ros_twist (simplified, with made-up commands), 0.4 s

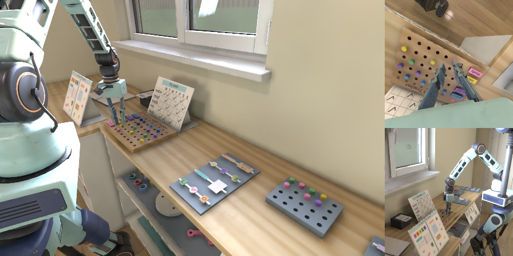R 232 470 846, 0 1 -100, -87 49 0, 24. Base. Camera 204 -481 1281, 33 82 -48, 92 -38 -2

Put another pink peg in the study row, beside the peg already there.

twist: {linear: {x: 0.136, y: -0.180, z: 0.014}, angular: {x: 0.00, y: -0.01, z: -0.39}}
gripper: {position: 0.024}
cmd_vel: {linear: {x: 0.000, y: 0.000}, angular: {z: 0.000}}
